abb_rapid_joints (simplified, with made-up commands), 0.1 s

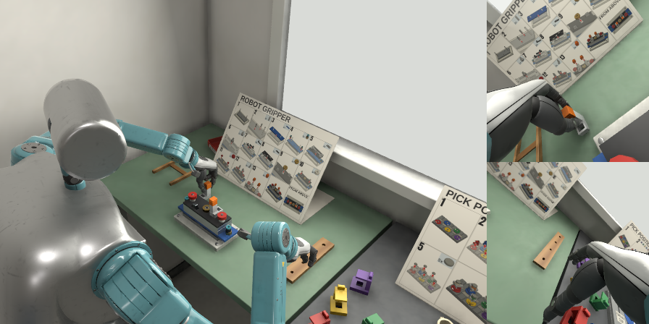R joints 36 35 -14 130 30 -104 33, 488 -255 108, 0 0 -100, 100 0 0, 96, tips 15 -12 123, 21 106 124, 4 106 125. L joints 85 47 -87 103 42 -68 71, 587 218 44, 0 0 -100, -100 -9 0, 6, tips 15 -33 125, 16 -64 125, 6 -44 74. Torso joints 232. Base. Camera -133 -734 970, 56 60 -57, 75 -67 3
T_ROB_R: MoveAbsJ [35.6,34.7,-14.3,129.9,30.0,-104.3,32.5], v10, fine, tool0;
T_ROB_R: g_MoveTo 96.0;
T_ROB_R: Set_thumb [15.0,-11.9,123.1];
T_ROB_R: Set_index [21.2,105.6,124.3];
T_ROB_R: Set_middle [4.1,106.2,125.3];
T_ROB_L: MoveAbsJ [84.9,46.6,-87.4,103.1,42.3,-68.3,71.0], v10, fine, tool0;
T_ROB_L: g_MoveTo 5.8;
T_ROB_L: Set_thumb [15.3,-33.0,124.6];
T_ROB_L: Set_index [15.6,-63.8,125.3];
T_ROB_L: Set_middle [6.1,-43.8,74.1];
Set_torso [232.4];
Set_base [0.0,0.0,0.0];

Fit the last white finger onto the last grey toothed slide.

T_ROB_L: g_MoveTo 0.0;
T_ROB_L: Set_thumb [15.4,-38.0,123.6];
T_ROB_L: Set_index [15.6,-58.8,124.3];
T_ROB_L: Set_middle [6.0,-43.8,74.6];
Set_base [-0.1,-0.1,0.0];
